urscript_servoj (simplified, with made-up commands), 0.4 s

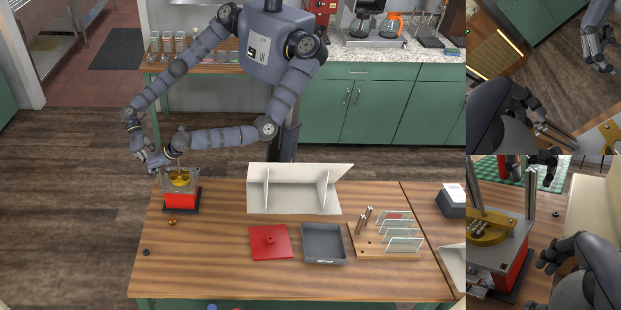R joints 45 22 -45 38 98 -63 -47, 590 -154 952, -34 39 -85, 72 69 2, 41, tips 15 19 124, 24 75 125, 6 75 125, -10 40 66, -21 39 60. L joints 45 6 -40 58 48 -55 -21, 652 6 1016, -1 -9 -100, -69 72 -6, 27, tips 15 -18 125, 15 -76 126, 6 -44 74, -10 -40 66, -21 -39 60. Torso joints 929. Base. Camera 1126 972 2000, -51 -56 -65, -75 66 1
right: servoj([0.7894, 0.3777, -0.7897, 0.6689, 1.7135, -1.1026, -0.8243])
right: rq_move(146)
right: set_thumb([0.015, 0.019, 0.124])
right: set_index([0.024, 0.075, 0.125])
right: set_middle([0.006, 0.075, 0.125])
right: set_ring([-0.010, 0.040, 0.066])
right: set_little([-0.021, 0.039, 0.060])
left: servoj([0.7903, 0.1116, -0.7026, 1.0039, 0.8435, -0.9637, -0.3673])
left: rq_move(184)
left: set_thumb([0.015, -0.018, 0.125])
left: set_index([0.015, -0.076, 0.126])
left: set_middle([0.006, -0.044, 0.074])
left: set_ring([-0.010, -0.040, 0.066])
left: set_little([-0.021, -0.039, 0.060])
set_torso([0.929])
set_base([0.000, 0.000, 0.0000])

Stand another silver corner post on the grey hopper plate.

right: set_thumb([0.015, 0.018, 0.124])
left: servoj([0.8032, 0.1258, -0.6979, 1.0524, 0.8390, -1.0078, -0.3354])
left: rq_move(185)
set_base([0.000, 0.000, 0.0001])
